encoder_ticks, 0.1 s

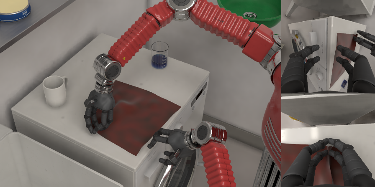R joints -61 136 41 83 -58 43 -114, 633 -319 874, 25 24 -94, 69 -73 0, 0, tips 19 -4 147, 18 6 148, -18 7 147, -18 -6 147. L joints 60 8 -79 113 -155 78 50, 445 -175 870, 50 -50 -71, 50 -50 71, 46, tips 18 31 147, 18 -31 147, -18 -31 147, -18 31 147. Torso joints 386. Camera 745 720 1973, -19 -72 -67, -97 24 1
1352,3592,2510,2993,1394,2537,755,0,19,-4,147,18,6,148,-18,7,147,-18,-6,147,2735,2135,1150,3332,280,2939,2619,46,18,31,147,18,-31,147,-18,-31,147,-18,31,147,386

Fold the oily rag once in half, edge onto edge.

1346,3593,2513,2984,1398,2540,747,0,19,-10,147,18,10,146,-18,10,147,-18,-10,146,2735,2135,1151,3331,281,2939,2618,46,18,31,147,18,-31,147,-18,-31,147,-18,31,147,386
